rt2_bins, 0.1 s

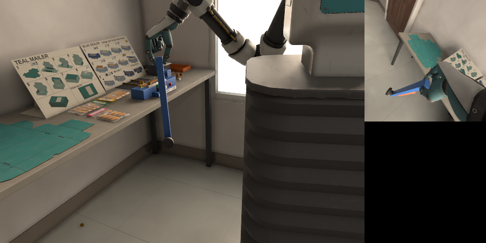R 423 -277 1089, 0 0 -100, 98 17 0, 5, tips 15 33 123, 16 62 125, 7 45 63, -10 43 56, -22 42 51. Base. Camera 146 661 1277, 20 -90 -38, -98 -20 -5

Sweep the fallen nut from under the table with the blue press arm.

0 129 126 119 128 128 120 255 128 128 128 128 128 128 128 128 128 128 128 128 128 128 128 128 128 128
